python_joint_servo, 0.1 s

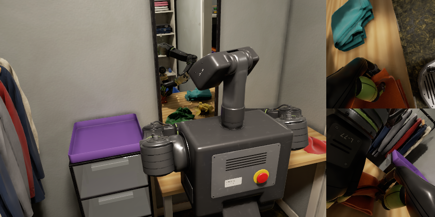R joints 71 41 -86 77 138 -58 -85, 487 -92 871, -4 37 -93, -11 92 37, 3, tips 16 41 123, 21 58 125, 4 59 125, -12 53 122, -27 55 109. L joints 72 -3 -92 87 65 -75 27, 360 -137 829, -16 34 -93, -41 83 37, 2, tips 17 -45 120, 21 -62 124, 4 -62 124, -13 -60 122, -27 -62 110. Torso joints 405. Base. Camera -564 313 1580, 90 -18 -40, -22 -97 -6
right.servo_j([1.231, 0.716, -1.504, 1.341, 2.414, -1.015, -1.489])
right.gripper.move(0.003)
right.move_thumb(0.016, 0.041, 0.123)
right.move_index(0.021, 0.058, 0.125)
right.move_middle(0.004, 0.059, 0.125)
right.move_ring(-0.012, 0.053, 0.122)
right.move_little(-0.027, 0.055, 0.109)
left.servo_j([1.261, -0.046, -1.603, 1.516, 1.138, -1.303, 0.473])
left.gripper.move(0.002)
left.move_thumb(0.017, -0.045, 0.120)
left.move_index(0.021, -0.062, 0.124)
left.move_middle(0.004, -0.062, 0.124)
left.move_ring(-0.013, -0.060, 0.122)
left.move_little(-0.027, -0.062, 0.110)
torso.move(0.405)
base.move(0.000, 0.000, 0.000)

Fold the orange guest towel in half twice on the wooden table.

right.gripper.move(0.000)
right.move_thumb(0.016, 0.051, 0.118)
right.move_index(0.020, 0.049, 0.122)
right.move_middle(0.004, 0.054, 0.123)
right.move_ring(-0.012, 0.054, 0.122)
left.servo_j([1.262, -0.047, -1.602, 1.516, 1.139, -1.304, 0.472])
left.gripper.move(0.000)
left.move_thumb(0.019, -0.065, 0.110)
left.move_index(0.020, -0.046, 0.119)
left.move_middle(0.004, -0.052, 0.121)
left.move_ring(-0.013, -0.057, 0.122)
left.move_little(-0.027, -0.060, 0.110)
